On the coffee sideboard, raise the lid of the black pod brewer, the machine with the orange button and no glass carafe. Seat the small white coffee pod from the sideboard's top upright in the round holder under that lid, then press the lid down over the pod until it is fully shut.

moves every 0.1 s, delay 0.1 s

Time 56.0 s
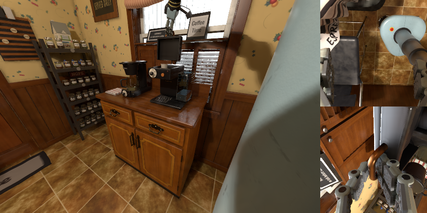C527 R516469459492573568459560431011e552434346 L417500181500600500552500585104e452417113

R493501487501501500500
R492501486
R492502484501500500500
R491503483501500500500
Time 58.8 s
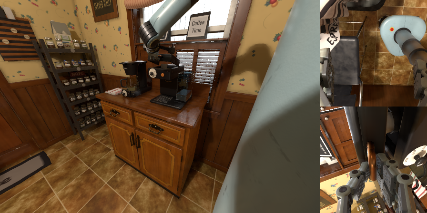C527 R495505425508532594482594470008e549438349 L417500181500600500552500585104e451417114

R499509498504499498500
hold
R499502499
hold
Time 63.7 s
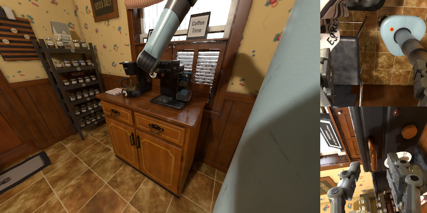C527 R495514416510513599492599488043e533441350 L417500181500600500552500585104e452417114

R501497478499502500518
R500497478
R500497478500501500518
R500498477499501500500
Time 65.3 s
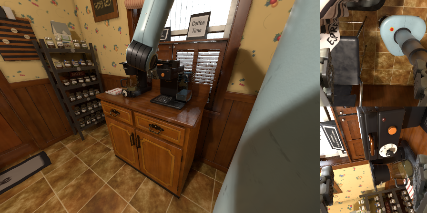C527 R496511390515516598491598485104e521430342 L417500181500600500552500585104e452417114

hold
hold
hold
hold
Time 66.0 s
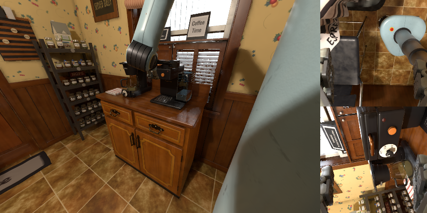C527 R496511390515516598491598485104e521431342 L417500181500600500552500585104e452417114

done
